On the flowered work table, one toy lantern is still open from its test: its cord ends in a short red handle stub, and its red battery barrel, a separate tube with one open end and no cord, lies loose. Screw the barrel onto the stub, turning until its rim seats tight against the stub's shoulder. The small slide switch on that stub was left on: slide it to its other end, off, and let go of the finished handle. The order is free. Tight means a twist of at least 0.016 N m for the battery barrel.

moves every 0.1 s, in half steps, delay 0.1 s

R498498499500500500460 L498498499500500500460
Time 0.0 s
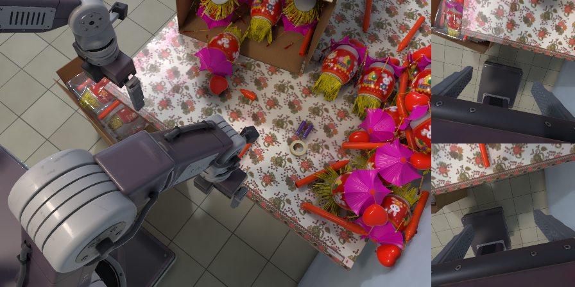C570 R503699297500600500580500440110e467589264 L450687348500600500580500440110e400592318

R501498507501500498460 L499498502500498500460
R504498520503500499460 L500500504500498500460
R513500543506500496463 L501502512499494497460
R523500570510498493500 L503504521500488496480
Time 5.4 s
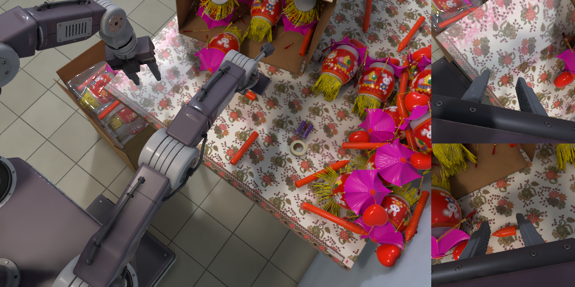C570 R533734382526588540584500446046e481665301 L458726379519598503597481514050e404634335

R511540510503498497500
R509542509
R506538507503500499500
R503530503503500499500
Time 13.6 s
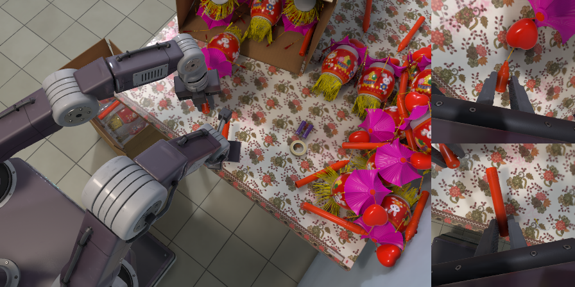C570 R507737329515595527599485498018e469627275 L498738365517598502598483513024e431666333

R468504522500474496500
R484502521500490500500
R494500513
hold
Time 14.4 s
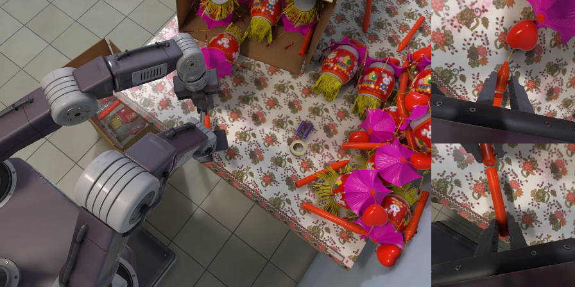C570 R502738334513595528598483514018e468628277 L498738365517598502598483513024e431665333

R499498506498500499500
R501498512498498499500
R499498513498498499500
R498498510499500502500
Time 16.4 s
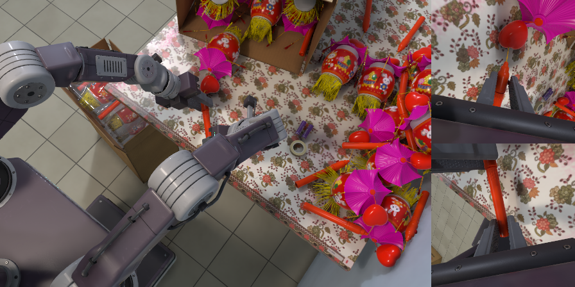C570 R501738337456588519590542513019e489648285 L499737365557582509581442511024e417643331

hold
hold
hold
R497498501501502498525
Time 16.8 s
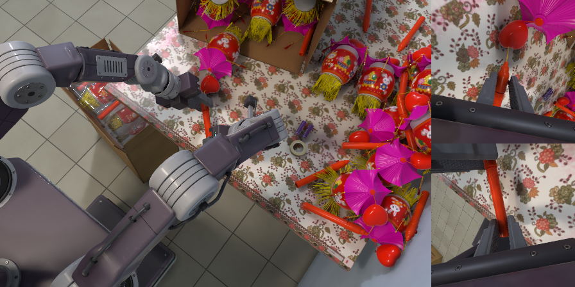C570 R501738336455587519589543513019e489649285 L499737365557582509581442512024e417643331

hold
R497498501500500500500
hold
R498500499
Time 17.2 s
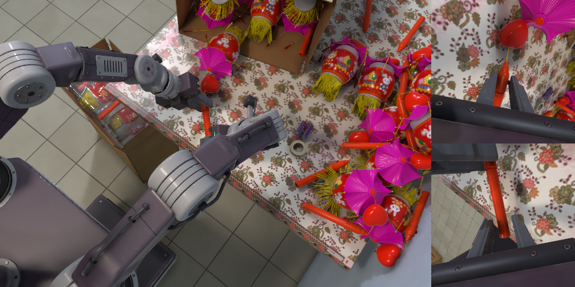C570 R501738337455588519589543513044e489649285 L499737365557582508581442511024e417643331

hold
R499498497503500499500 L498498499498500499500
R500490496511502496500 L498496499495500502500
R502480492519504493500 L498496499492500503500
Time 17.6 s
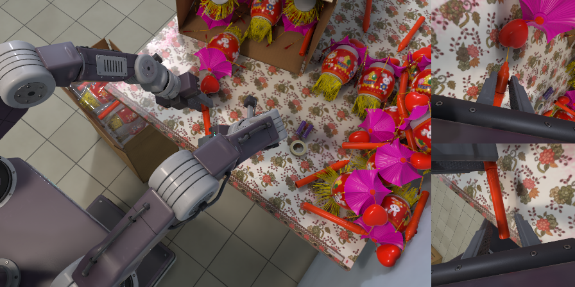C570 R501738337456587520590542514044e489647284 L499737365557582507581443512024e417643332

R501472487526506492500 L498496499488502503500
R499470482528506491500 L497494501486502502500
R499472482531506490500 L497494501486500502500
R500472485533508491500 L498494499485500504500
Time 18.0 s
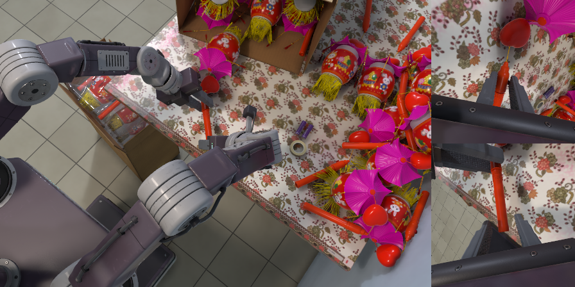C570 R501733334462585536592535517044e486639277 L499737365555584500583446516024e418645334

R500474491534508489500 L497494501485502504500
R499474497536506488500 L497494501483502503500
R496476505536504488500 L497494501483500503500
R496476509537504486500 L497492501483500503500
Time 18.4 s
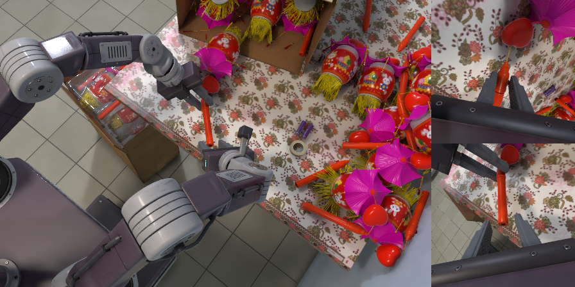C570 R502728332471575559596522519044e483631268 L499736365552585490584451521024e418649337

R496480514535504485500 L497492501484502506500
R496482518535504485500 L498492499485502504500
R496484522533504486500 L498494499486502502500
R497486525531504486492 L497494501486500502500
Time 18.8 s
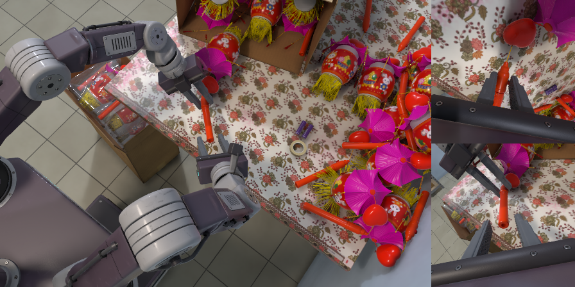C570 R501723336481557580598505519044e484631265 L498734365549585478586457527024e419655342

R498488523527504488500 L497494501488500503500
R497490521522502490500 L498496499490502502500
R496494514514502493500
R497498507 L498498499
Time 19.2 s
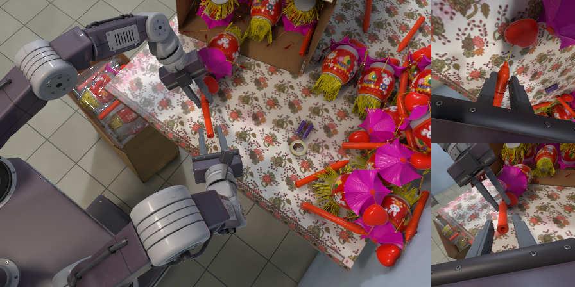C570 R501721341487543589598494517036e487634267 L498734365547584471588462529024e420661344

R497498503501500498500
hold
hold
hold
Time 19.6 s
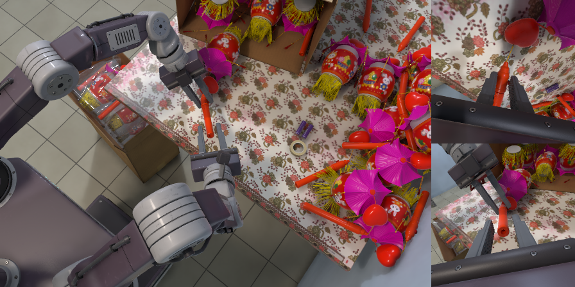C570 R501721342488542590598493516036e487634267 L498734365547583471587461529024e420660344

R498502499
R498502499500498500481
hold
hold
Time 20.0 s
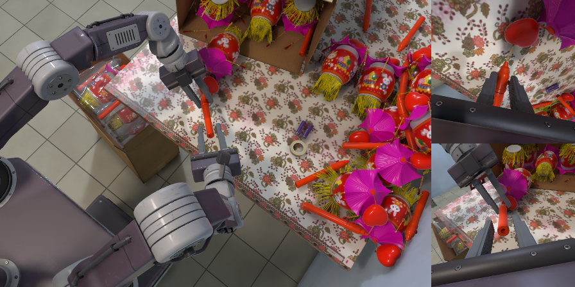C570 R501722342488542590598493517036e487634268 L498734365547583471587461529024e420660344

hold
R498498499500502504500
R498498499497512525500
R498498499493522548500
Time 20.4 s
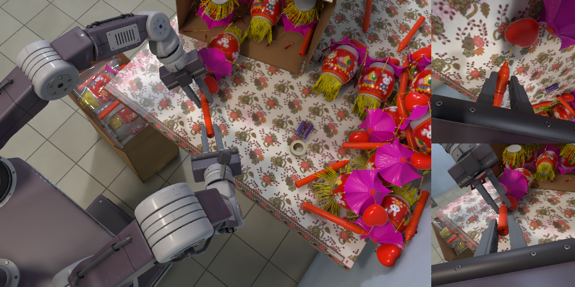C570 R501722342487542590598494517019e487634268 L498734365547583471587461529024e420660344

R498498499490532570500
R498498499488540587500
R498498499487544595500
R498498499487546595500
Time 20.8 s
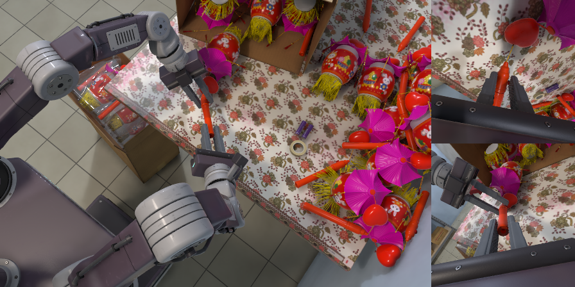C570 R501722342487542590586550489019e487634268 L498734365547583471587461529024e420660344

R498498499487546595500
R498498499489544596500
R498498499489544596500 L498498499499498502500
R498498499487546595500
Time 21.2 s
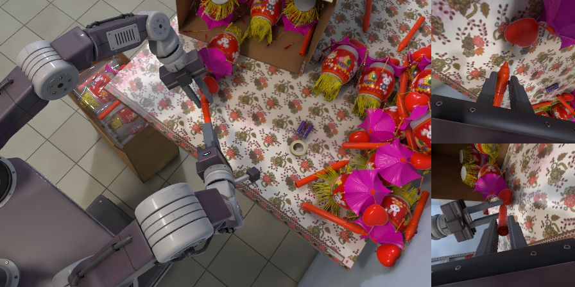C570 R501722342487542590523589462019e488635268 L498734365547583471587461529024e420661344

R498496499487546595500
R497496501489544596500
R497498501489544596500
R498498499487546595500 L498500499
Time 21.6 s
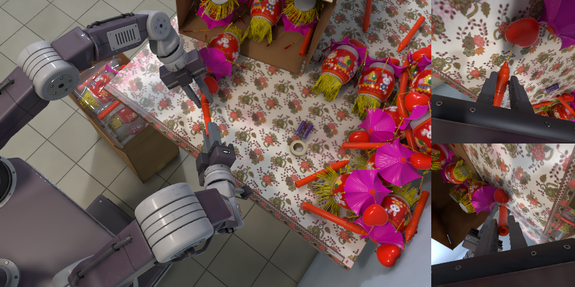C570 R501722342487542590447574458019e487634268 L498733365546583470588462530024e420661345

R498498499487546595500
R497498501488546593500
R497498501488546593500
R500496500489546596500
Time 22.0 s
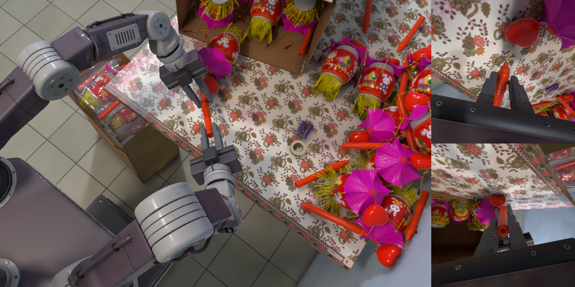C570 R501722342488542590403513481019e487634268 L498734365546583470588462530024e420661345

R500496500489546596500
R498498499487546595500
R498498499487546595500
R498498499487544595500
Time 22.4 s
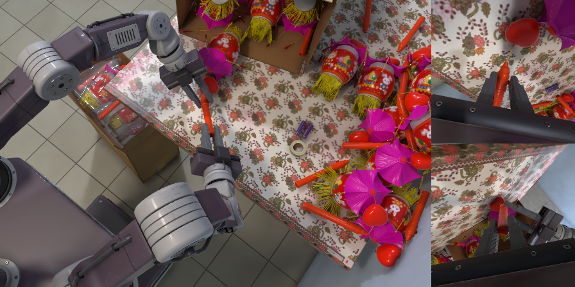C570 R501722342488542590418444515019e487634268 L498734365546583470588462530024e420661345

R498498499487544595500
R498498499487546595500
R498498499487546595500
R498498499487546595500
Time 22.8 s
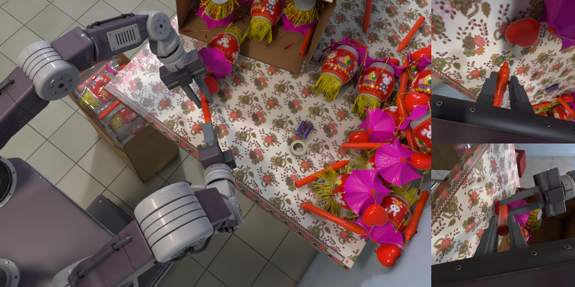C570 R501722342488543590484410540019e487634268 L498734365546584470588462530024e420661345

R498498499487546595500
R498498499488544592500
R498498499489538581500
R498498499491532566500 L498498499501500498500
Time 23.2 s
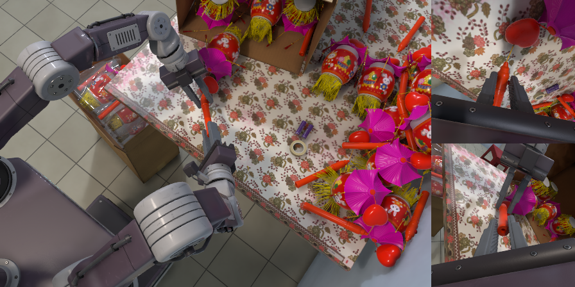C570 R501722342488542590557429541020e487634268 L498734365546584471588463530024e420661344

R500496500493524549500
R498496499496516533500
R498498499499508517500
hold
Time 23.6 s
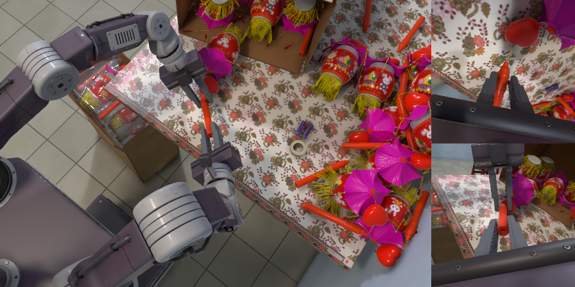C570 R501722342488543590582454533020e487634268 L498734365547583471587462530024e420660344

hold
hold
R498498499500500500493 L498498499500500500508
hold
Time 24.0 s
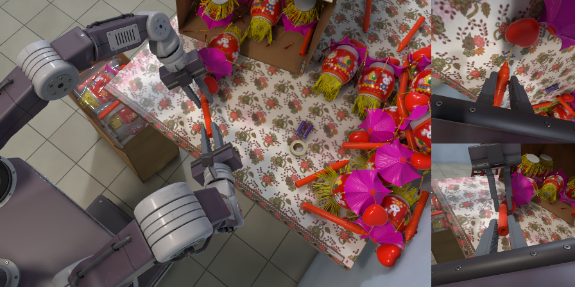C570 R501722342488543590583455533019e487634268 L498734365547584471587462530024e420660344

hold
hold
hold
L497498501501502498500
L496500505503506497500
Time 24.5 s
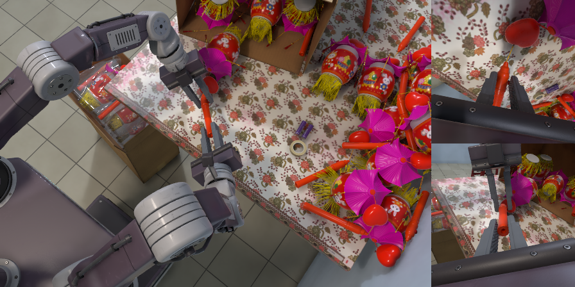C570 R501722342488543590583455533019e487634268 L498734365546584471587462530024e420661344

L496502509503506497500
L497504512
L496506514
L493506515
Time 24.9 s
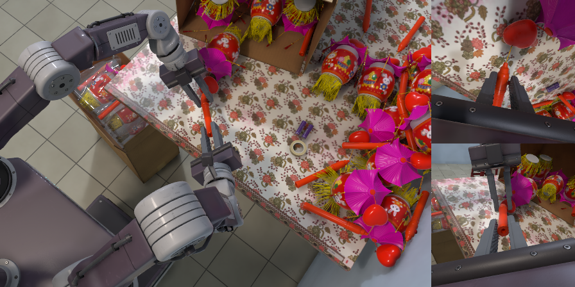C570 R501722342488542590583455532019e487634268 L498734366547583470588461527025e420662345

hold
hold
L497502507
hold
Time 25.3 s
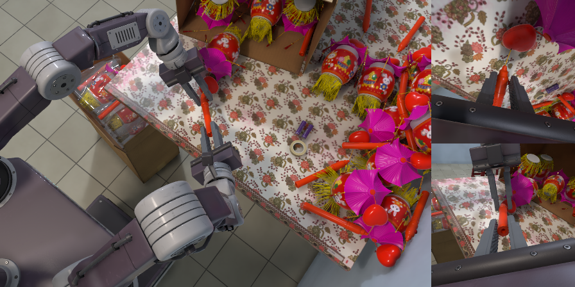C570 R500722343487543590583455533019e487634268 L498735368547583470588460527024e420664346

hold
hold
hold
R498494495500500500527
hold
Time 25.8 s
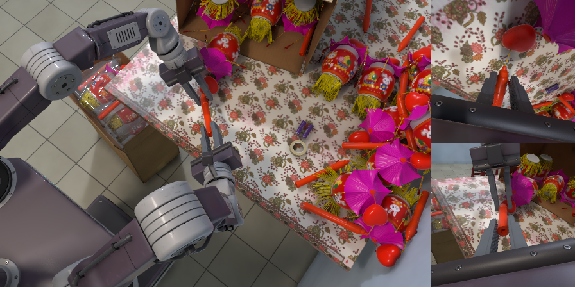C570 R501722343488542590583455533019e487634268 L498735368547583469588460527024e420664346

hold
hold
hold
hold
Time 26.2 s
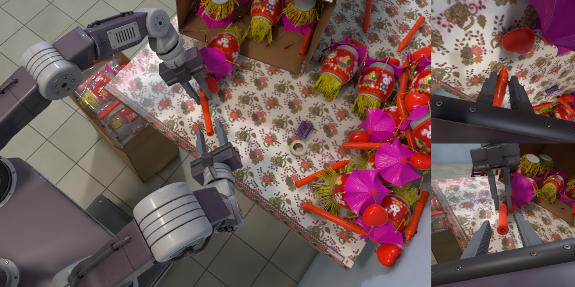C570 R501721342488543590583455533046e487634268 L498735369547583471588460527024e420664346

R500498496
R501494489501498498500
R500488476501496494500
R501480459502494486500
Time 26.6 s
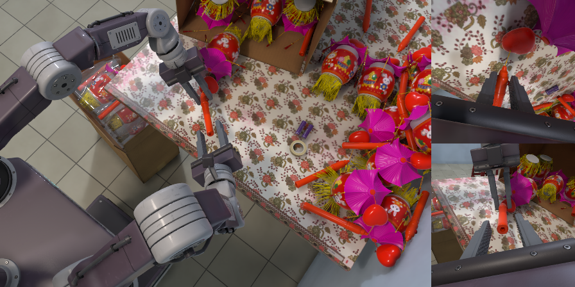C570 R501721341487542590583455533046e487634267 L498735369547583471588460527024e420664346

R505470447503492479540 L497500497501498503500
R501458445504490478540 L499504493506496507500
R497450450504488478540 L502508492512494512500
R492446459502488477540 L502510490518488519500
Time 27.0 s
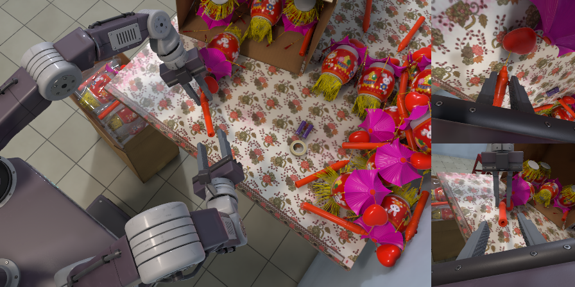C570 R502714329488542590573442537084e482627257 L498736368544586474589463527024e422663344

R490450469502490481524 L501512489520484523500
R491464481503494488500 L500512491523484526500
R496478489501496494500 L500512491523484526500
R497490497 L500514491523484526500
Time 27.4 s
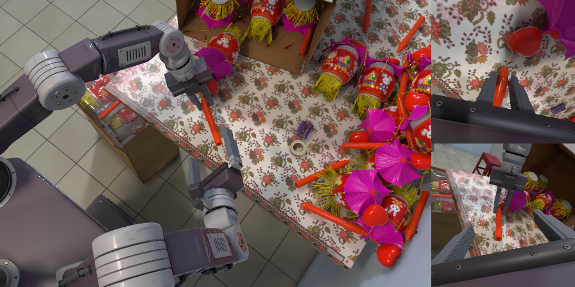C570 R501705324488542590563433539110e475623252 L498739366532594489591473532024e425661338

L498516490520486524500
L497520492516488518500
L498524495510492511500
L500522496
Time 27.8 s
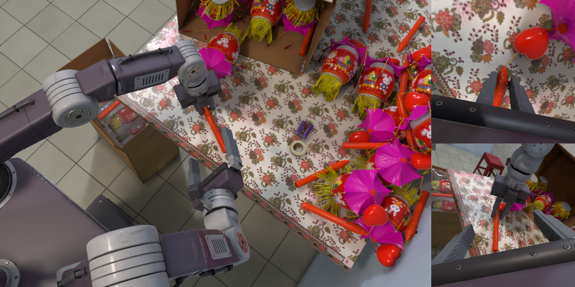C570 R501704323488543590562433540110e474622252 L499743364516599506591483538024e432667332

L499516497
L498508499
hold
hold
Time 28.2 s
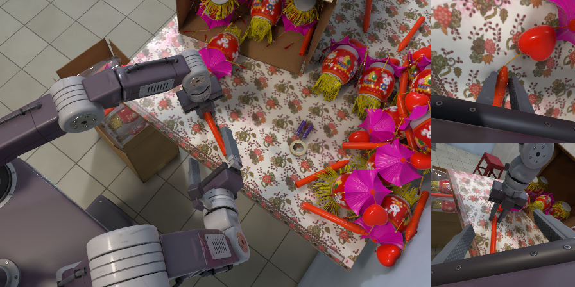C570 R500704323488543590562433540110e474622252 L499746364514599508591485539024e433670331

L496500498500500500514
hold
hold
hold
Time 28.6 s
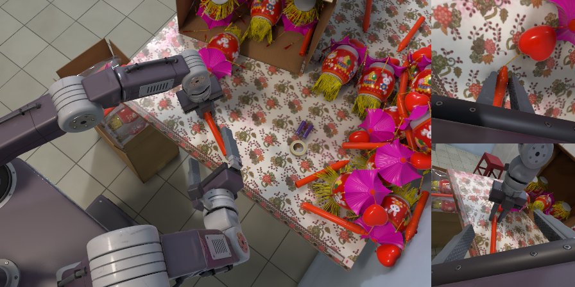C570 R501704323488543590562433540110e474622252 L499746364514599508591484539028e433669331

hold
L498490499
L495476497500500500540
L491454496500500500540
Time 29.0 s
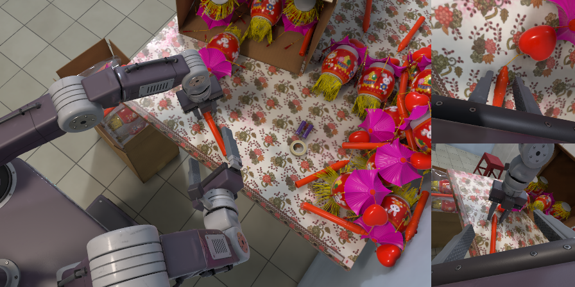C570 R501704323488543590562433540110e474622252 L499744364513599507591485539068e433668331

L486432491500500500540
L479422484500500500532
L476424480
L479442484
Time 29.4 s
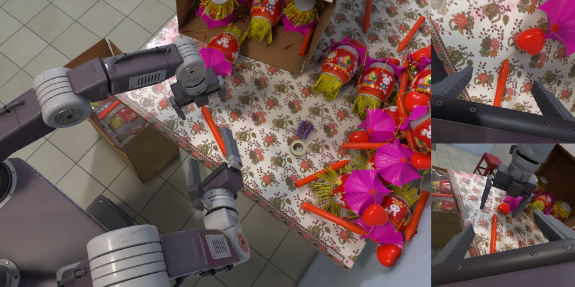C570 R500704323488543590562433540110e474622252 L495729361514599508591484539110e429655328

L484462488
L490482493
L496492498
hold
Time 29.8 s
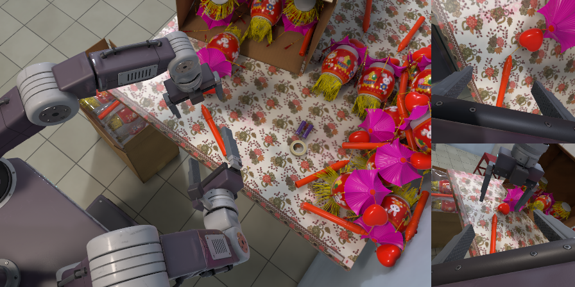C570 R501704323488543590562433540110e474622252 L494724359514599508591484539110e427651327

hold
hold
hold
hold
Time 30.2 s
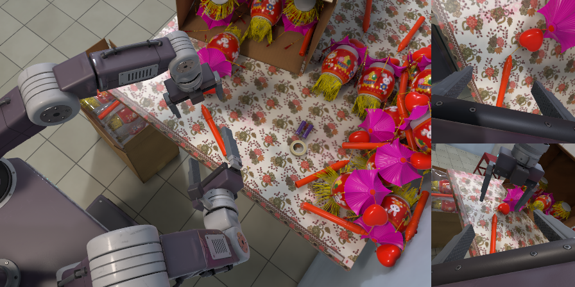C570 R501704323488543590562433540110e474622252 L494724359513599508591485539110e427652327

hold
hold
hold
hold
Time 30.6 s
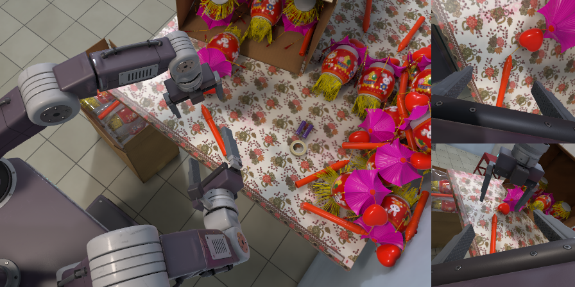C570 R501704323488543590562433540110e474622252 L494724359513599508591485539110e427652327

done
